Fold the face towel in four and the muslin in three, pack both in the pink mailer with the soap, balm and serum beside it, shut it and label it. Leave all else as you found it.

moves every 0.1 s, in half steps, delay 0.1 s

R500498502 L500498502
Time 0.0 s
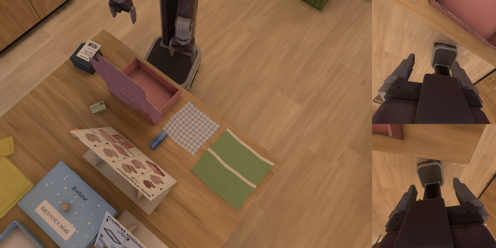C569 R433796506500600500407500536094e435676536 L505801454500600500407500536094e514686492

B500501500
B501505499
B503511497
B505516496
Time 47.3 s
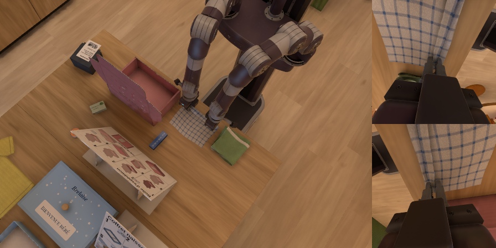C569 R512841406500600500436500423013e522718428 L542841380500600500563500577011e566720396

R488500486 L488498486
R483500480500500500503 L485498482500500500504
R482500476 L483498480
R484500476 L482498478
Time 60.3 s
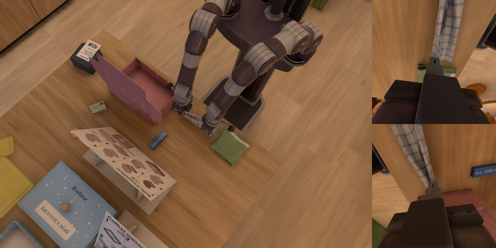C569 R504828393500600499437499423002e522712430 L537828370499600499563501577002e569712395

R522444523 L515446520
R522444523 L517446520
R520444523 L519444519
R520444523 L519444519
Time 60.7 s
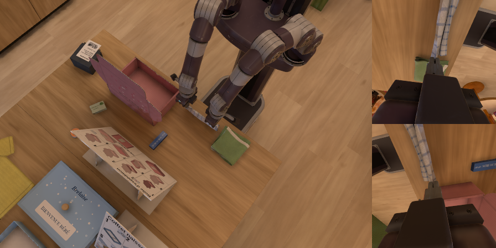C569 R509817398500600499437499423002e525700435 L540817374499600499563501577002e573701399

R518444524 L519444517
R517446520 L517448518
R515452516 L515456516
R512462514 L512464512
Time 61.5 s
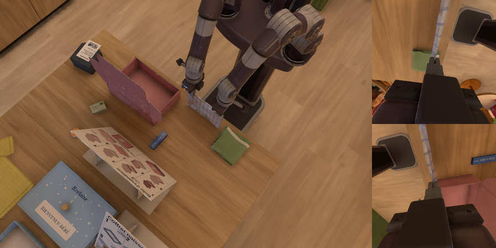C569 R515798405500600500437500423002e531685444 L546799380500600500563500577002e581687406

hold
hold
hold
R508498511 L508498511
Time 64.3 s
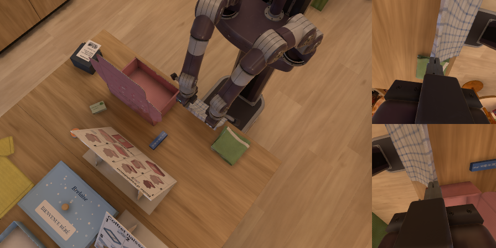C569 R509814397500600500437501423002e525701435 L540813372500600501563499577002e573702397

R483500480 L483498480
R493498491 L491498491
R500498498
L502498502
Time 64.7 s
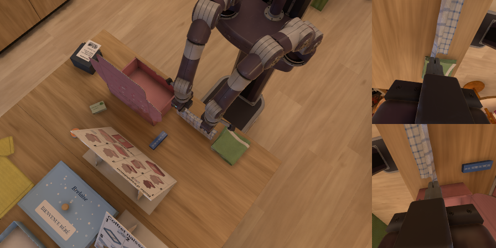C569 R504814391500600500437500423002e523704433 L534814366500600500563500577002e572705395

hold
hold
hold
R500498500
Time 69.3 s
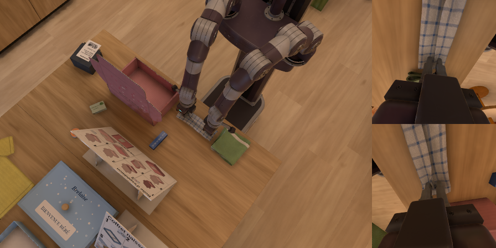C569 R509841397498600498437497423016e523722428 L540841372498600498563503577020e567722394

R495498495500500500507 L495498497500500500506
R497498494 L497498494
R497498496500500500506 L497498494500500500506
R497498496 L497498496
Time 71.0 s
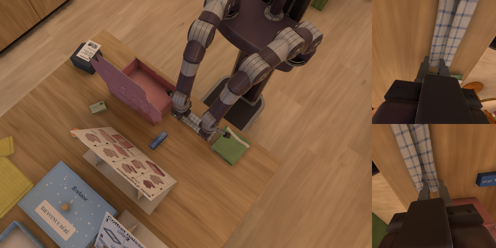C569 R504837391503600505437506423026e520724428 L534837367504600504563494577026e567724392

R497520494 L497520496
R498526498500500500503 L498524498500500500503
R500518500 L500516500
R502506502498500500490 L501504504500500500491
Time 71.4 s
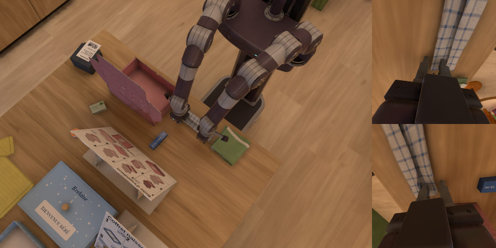C569 R503842390505600507437508423029e519730427 L534842366505600507563492577029e566731390

R502500502 L503500504
R503500504500500500496 L505500503498500500495
R505500505
R505500507500500500495 L505498505500500500496
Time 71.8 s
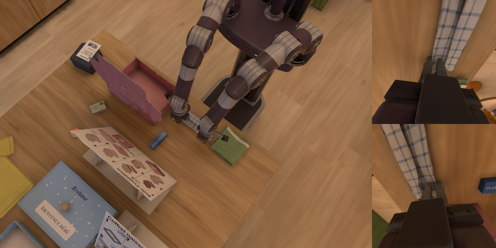C569 R503842390505600506437508423015e519731427 L534842366505600506563493577015e566731390

R505500507 L505498507
R505500507500500500497 L505498505500500500497
L505498505
R505500505 L505498505500500500495
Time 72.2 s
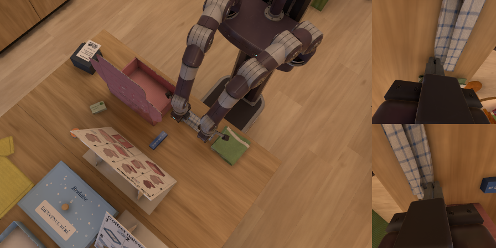C569 R504842391505600506437508423006e520730427 L535842367505600506563492577005e566730390

R505500505 L503498506
R505500505 L503498506
hold
hold
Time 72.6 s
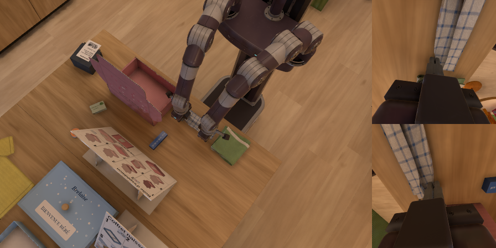C569 R505842392505600506437508423006e520729427 L535842368505600506563492577002e566729391

L502500502
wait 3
R503492506498500502500 L503490506498500502500
R505482509496500503500 L507482507497500505500
R510470513493500505495 L510470511493500505500
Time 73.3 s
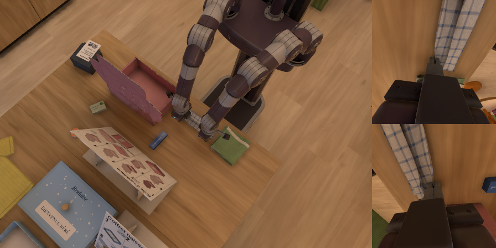C569 R505842392505600506437508423006e520728427 L536842368505600506563492577002e566728391

R512462514491500507500 L512460514491500505500
R513454516 L513454518
R513450518498500502500 L515454520498500502500
R513450516 L515454518
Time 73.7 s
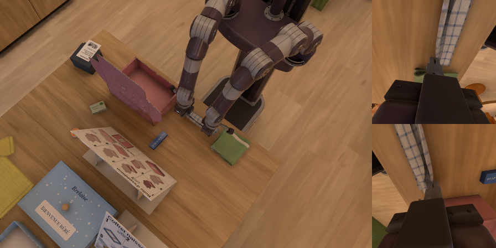C569 R507836395501600501437501423002e522718429 L537835370500600501563499578002e568718394

R515450516500500500500 L515452518500500500500
R515450518 L515450518
R515450518 L515450520
R515450516 L513452516
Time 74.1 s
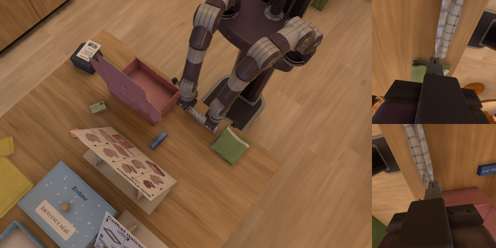C569 R510825398500600500437500423002e525707432 L540825374499600500563500577002e571707397

R512452514 L510452513
R510456511 L510454511
R507460509 L510458511
R505466507 L507466509
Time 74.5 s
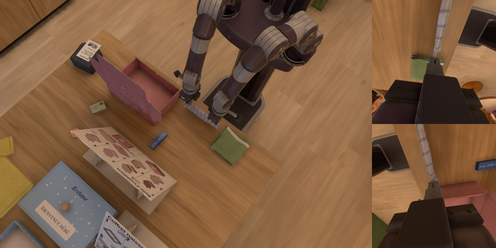C569 R512814401500600500437500423002e527698437 L543814377499600500563500578002e575699400

R505476507 L505476507
R503486504 L503488504
hold
hold
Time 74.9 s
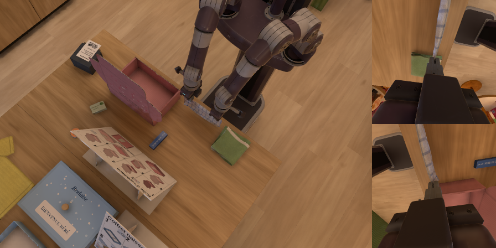C569 R513809402500600500437500423002e529694439 L544809378500600500563500578002e577694402

R500500502
hold
hold
R503498504
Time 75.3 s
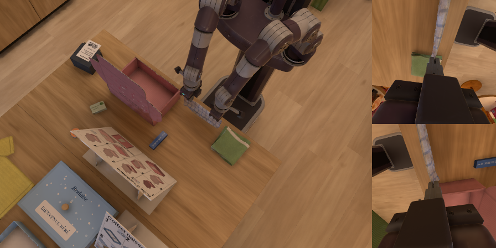C569 R513809402500600500437500423002e528694439 L544809378500600500563500578002e577694402

hold
hold
hold
hold
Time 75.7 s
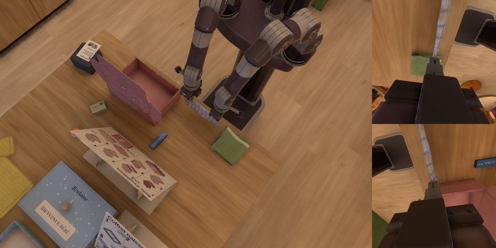C569 R513809403500600500437500423002e529694439 L544809378500600500563500578002e577695402

hold
R500504500 L500504500
R498512500 L500512498
R496520499 L497520496
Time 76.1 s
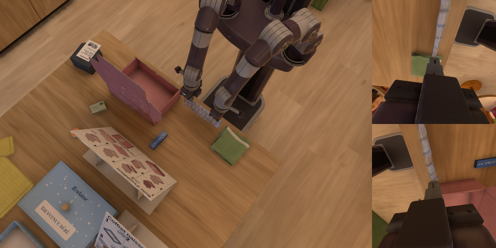C569 R513809403500600500437500423002e528694439 L544809378500600500563500578002e576695402

R495526495 L495526495
R495530491 L493530491
R492530489 L490530489
R490528487 L488530486
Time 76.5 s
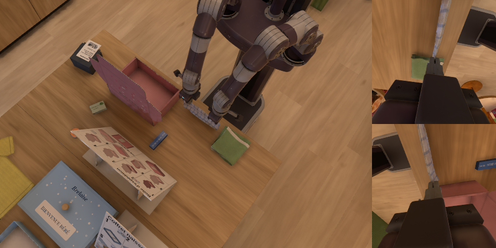C569 R512815401500600501437501423002e527699436 L543815377500600501563499577002e574700400

R487528484 L487528484
R485526480 L485524480
R482524478 L482520478
R482520478 L482518478
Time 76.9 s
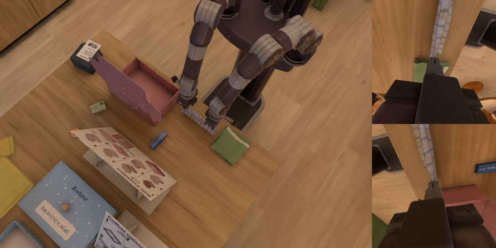C569 R509821397500600501437501423002e525706433 L540821373500600501563499578002e571707397

R481518479 L484516478
R480512477 L482512476
R480508477 L482508478
R485506482 L485506484
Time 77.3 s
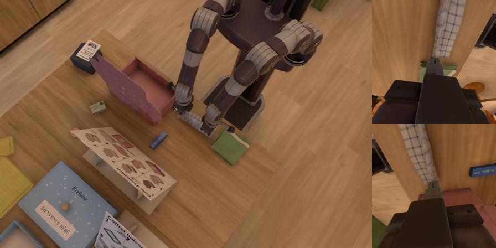C569 R505825392501600501437501423002e522713431 L536825368500600501563499577002e569713394

R492504487 L490504487
hold
R500498500
hold
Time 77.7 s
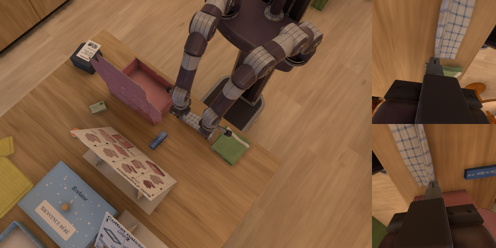C569 R502827389500600500437501423002e521716430 L533826364500600500563500578002e569716393

hold
R505494505 L503496506
R507492509 L505492509
R510492515 L510492513
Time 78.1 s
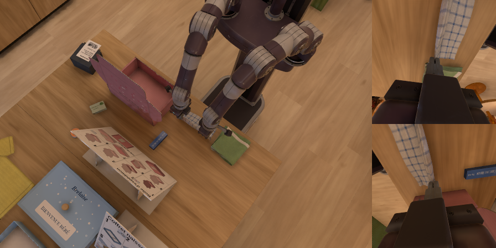C569 R503826389500600500437500423002e522715430 L533826365500600500563500578002e569715393

R513494520 L515496516
R516504522 L515504518
R517514520 L515512520
R515516518496500503500 L515518518496500503500
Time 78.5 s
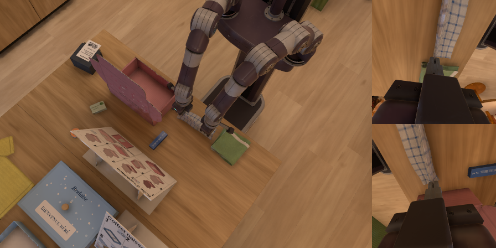C569 R505826393500600500437500423002e522713431 L536826368500600500563500578002e569713394

R513516518492500503500 L513518516493500507500
R513518520488500504500 L515518518493500509500
R513520520489500506500 L515518518494500511500
R513520518487500506500 L515520516492500511500
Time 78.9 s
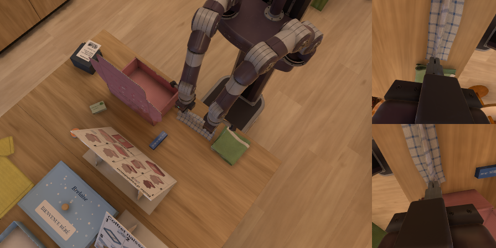C569 R508830396498600495437495423002e523712431 L538830371496600497563505577002e570713395

R513520516485500506500 L512520512490500512500
R513520516483500507500 L512520514490500514500
R513520516483500507500 L515520516488500516500
R512520514483500507500 L513518516488500516500
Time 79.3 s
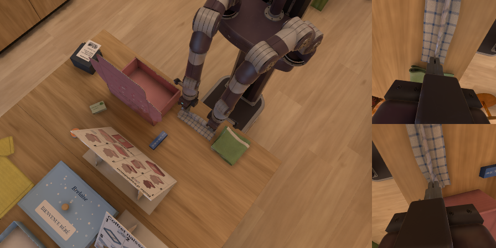C569 R510835400494599485437484424002e524713431 L541835374487599490562516577002e570714396

R512518512485500506500e500510502 L510516515490500514500e494512501
R510514511487500506500 L508514511492500511500
R505510507490500504500 L505510507493500509500
hold
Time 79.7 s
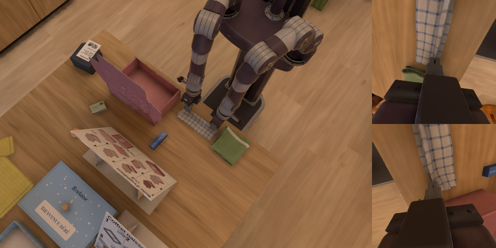C569 R513839402489596474438473426002e525716431 L543839377477596483560528575002e570716397

R500500502498500500500
L502498502
hold
R502498502500500502514 L502498502500500500514
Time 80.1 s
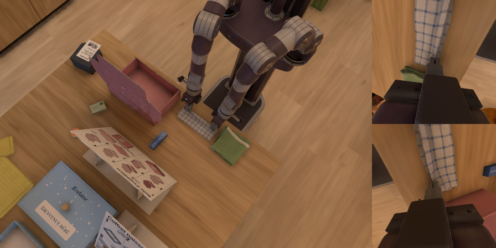C569 R513840402489595472438471427002e525717431 L543840377475595482559530575002e570717397

R503496504500500502507 L503498504500500500507
R505496507500500500500 L505498505500500500505
R505496509 L507496509
R508496511500500500514 L508494511498500500507
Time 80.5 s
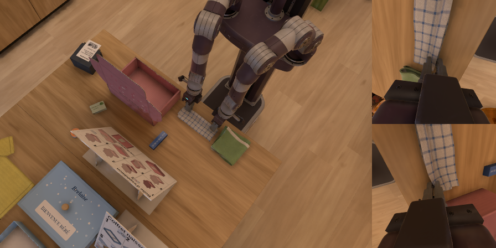C569 R513840403488595472438471427008e525716431 L544840378475595482559530575015e570717397

R510494513 L510494513
R512490514500500500508 L515494516
R512486514504500497500 L513490516503500495500
R512484512508500497504 L510486513507500493505
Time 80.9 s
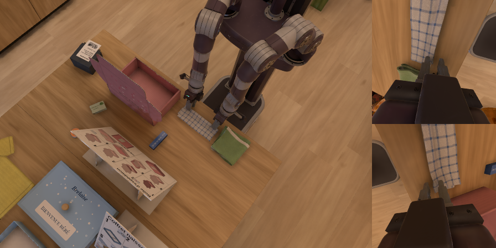C569 R515838406488595472438471427024e526715432 L546838381475595481559530575023e570715399

R507480507513500494500 L505480509508500489500
R505478503517500493500 L505478505512500484503
R500478500519500493500 L500476502514500484500
R500480498521500491505 L497478496514500484500
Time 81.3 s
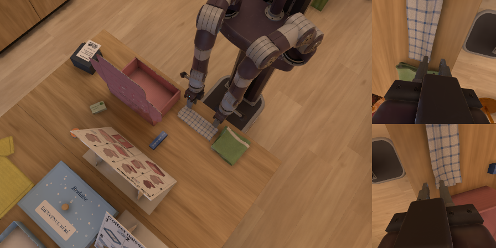C569 R517834407492598482437481424028e527710433 L547835382484598489562519576031e571711399

R497482496521500491500 L495480495513500482500
R495484495519500493500 L495484493511500482504
R495488493515500494500 L495490491510500486500
R495492493512500496500 L495492491507500491500
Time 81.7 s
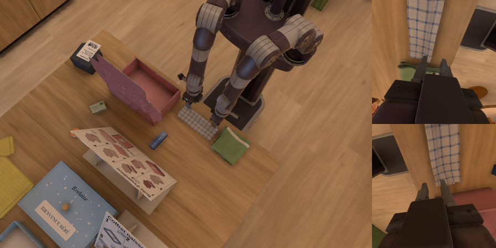C569 R516831406498600495437495423033e527708432 L546831381495600497563505577035e570709398

L497494496503500495500
R500496500502500500504
hold
R500498502500500500497
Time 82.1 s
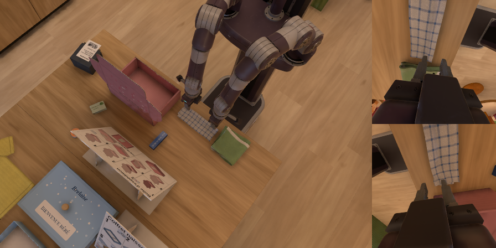C569 R515830405500600500437500423037e526709431 L546830380500600500563500578035e570710397

hold
hold
hold
hold
R500500502500506500500 L502500500500494500500
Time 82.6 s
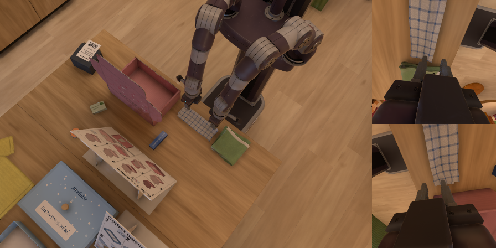C569 R515830405500600500437500423034e526709432 L546830380500600500563500578035e570710397

R498500502500514500503 L502500498500486500503
R496500501500520500500 L501500496500480500500
R494500501500526500495 L501500494500474500500
R494500499498532500500 L501500494500468500495
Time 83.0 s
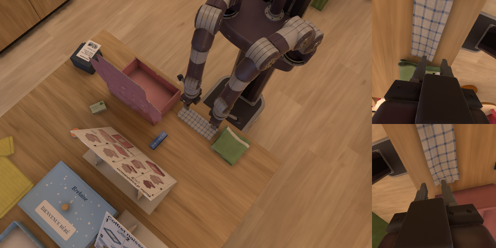C569 R514830405500600501428500430037e526709431 L546831379500600500554500584038e570710397

R494500499498536500500 L501500494500464500500
R494500499500536500500 L499500494500464500500
R493500497500536500500 L499500494500464500500
R495500497500538500500 L499500494498464500500
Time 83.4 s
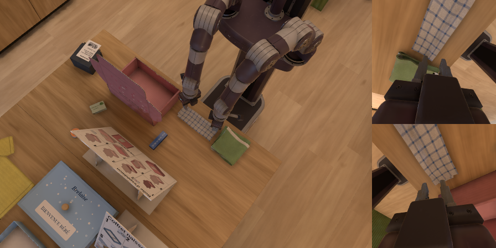C569 R513831404500600500413500451033e525710432 L545831377500600500530500595033e570711396

R495502497500538500503 L499502494498462500500
R495502497500536500500 L499502496500462500503
R495502497500536500494 L499502496500464500497
R495502497500536500500 L497502496500464500500
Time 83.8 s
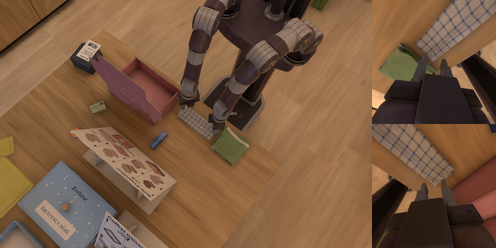C569 R511831403500600500403500477036e524711431 L545832376500600500502500600036e570712395

R497502496500536500500 L497504496500464500500
R497502496500536500500 L497504496500464500500
R498504498500536502500 L498504498500464500500
R497504496500536502500 L496504499500464500500
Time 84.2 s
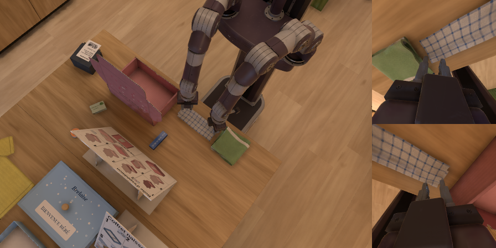C569 R510832402500600500400500505030e523713431 L544833375500600500475500597030e570713395

R497506494498536500500 L494504501500464502503
R497506494498536500503 L494506501500464502500
R499506496500536500497 L494506501500464500495
R499508496500536500500 L494506499500464500500
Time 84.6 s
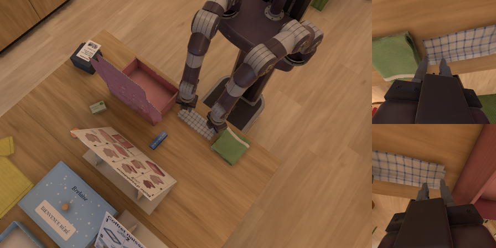C569 R510834401500600500405500532030e523714430 L543834374500600500450500587033e569715394

R499508494500536500500 L492506499500464500500
R501508496500534500500 L494508501500466500500
R501506496498530500500 L494506503498470500500
R502504498498522500500 L494504503498478500500
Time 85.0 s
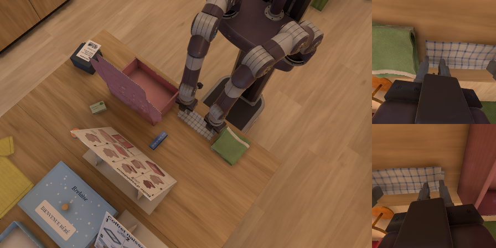C569 R509836399500600501415500553027e523717430 L541836374500600500431500573027e568717394

R502502500500516500500 L496502503500484500503
hold
R500500500500502500500
hold
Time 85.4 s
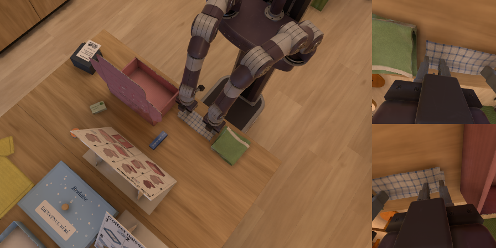C569 R509837399500600500423500563027e523718429 L540837374500600500423500563027e567718394

L500498502500500500503
L500498502500500500496
hold
hold
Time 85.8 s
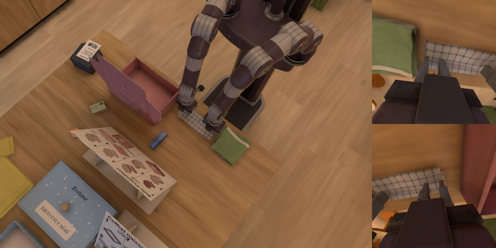C569 R509837399500600500423500563027e523718429 L540837374500600500423500563026e567718394

R502508502 L501510504
R502518502 L499520506
R502522502 L499522506
R502520502 L499518504
